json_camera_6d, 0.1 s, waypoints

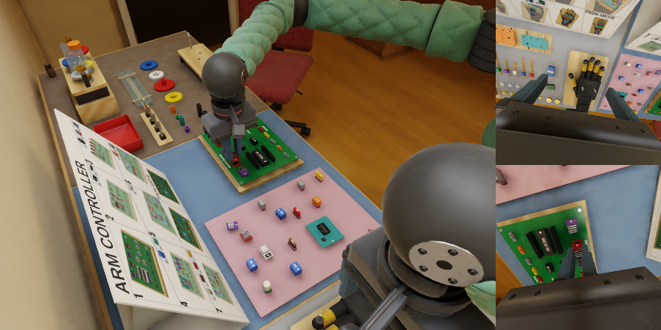R -34 -28 846, 6 70 71, -87 39 -32, 13. L 143 176 371, 6 70 71, -46 -61 65, 110. Camera 628, -6 -70 -71
{"right": {"position": [-0.034, -0.028, 0.846], "rotation": [0.498, 0.596, -0.630, -0.865, 0.389, -0.317], "gripper": 0.013}, "left": {"position": [0.143, 0.176, 0.371], "rotation": [-0.887, 0.363, -0.286, -0.458, -0.609, 0.647], "gripper": 0.110}}

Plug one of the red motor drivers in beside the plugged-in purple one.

{"right": {"position": [-0.032, -0.019, 0.855], "rotation": [0.503, 0.597, -0.625, -0.862, 0.393, -0.318], "gripper": 0.008}, "left": {"position": [0.143, 0.176, 0.371], "rotation": [-0.887, 0.363, -0.287, -0.458, -0.610, 0.647], "gripper": 0.110}}
